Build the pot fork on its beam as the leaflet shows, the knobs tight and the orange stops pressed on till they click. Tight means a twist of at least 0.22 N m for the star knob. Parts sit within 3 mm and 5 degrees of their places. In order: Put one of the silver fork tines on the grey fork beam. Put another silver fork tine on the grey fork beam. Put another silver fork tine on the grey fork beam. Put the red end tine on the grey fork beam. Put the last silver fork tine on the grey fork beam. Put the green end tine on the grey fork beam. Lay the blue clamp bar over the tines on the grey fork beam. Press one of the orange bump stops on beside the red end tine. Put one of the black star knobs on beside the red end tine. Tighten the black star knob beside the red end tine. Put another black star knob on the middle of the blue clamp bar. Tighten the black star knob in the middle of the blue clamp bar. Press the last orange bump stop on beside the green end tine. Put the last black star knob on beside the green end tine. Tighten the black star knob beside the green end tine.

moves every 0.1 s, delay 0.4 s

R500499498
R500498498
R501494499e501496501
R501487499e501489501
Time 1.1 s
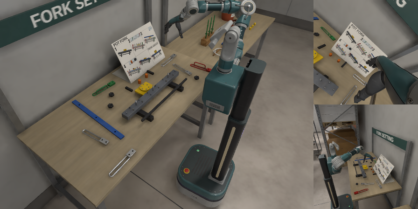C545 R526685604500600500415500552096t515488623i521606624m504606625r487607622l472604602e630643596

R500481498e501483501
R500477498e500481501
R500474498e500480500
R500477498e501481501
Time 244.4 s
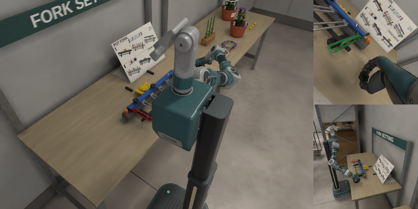C545 R571752587501600499409501542027t515525624i523568626m506568625r490544556l478542551e594695499

R444474485
R439484484500498501500e495499507
R437490484e492499510
R437493483e491497512
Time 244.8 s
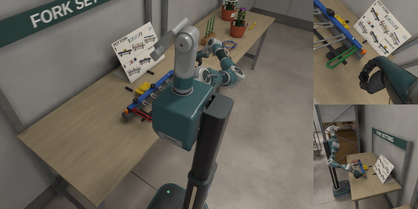C545 R561736585501600500409501542027t515525624i523568626m506568625r490544556l478542551e598692497

R441495483500499500500e491494514
R453499485t500514496m500493497
R466503489500499501500e495490511
R482508494e499490506
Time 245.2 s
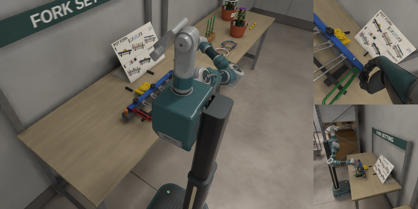C545 R535730578501600500408500540027t515526624i523568626m506568625r490544556l478542551e597690499

R495511497e501492503
R501508498
hold
hold
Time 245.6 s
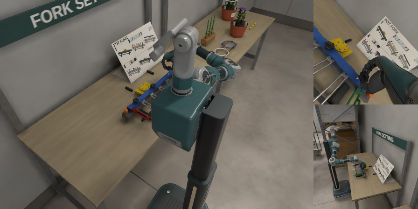C545 R517730573501600500408501538027t514525624i523568625m506568625r490544556l478542551e594687504

hold
hold
hold
R500499499
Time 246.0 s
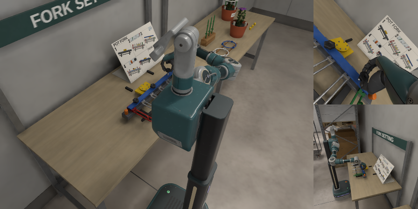C545 R517733573500600500408500539027t514525624i523568625m506568625r490544556l478542551e595685505

hold
R500500499
hold
R500499499
hold
R501501499
R502503498
R502503498
hold
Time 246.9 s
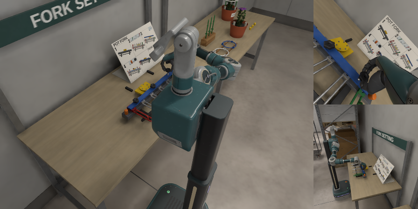C545 R517733573500600500408500538027t514525624i523568625m506568625r490544556l478542551e594685505

hold
hold
R500500498
R499501498500499500500
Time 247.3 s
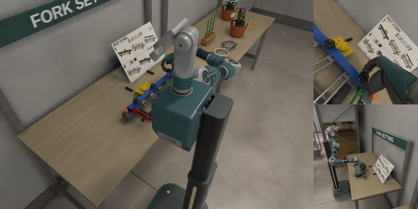C545 R517734573500600500408500538027t514525624i523568625m506568625r490544556l478542551e595685505

R499503498
R500505498
R500504498
Rt502514497i500493498
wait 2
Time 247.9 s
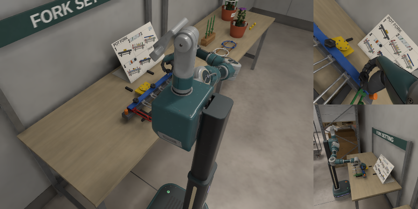C545 R517735573500600500407500538027t514525624i523568625m506568625r490544556l478542551e594685505

R500503498
R500506498
hold
R500501498t502511498i499495499m500495499
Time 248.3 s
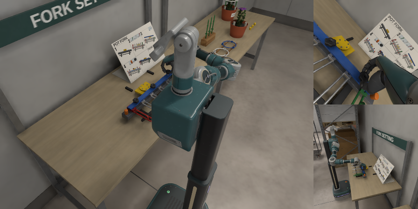C545 R517736573500600500407500538027t514525624i524567625m506567625r490544556l478542551e594685505

Rt501504500i500498500m500498500
Rt500499500i500501500m500501500
Rt500499500i500501500
Rt500498500i500502500m500502500
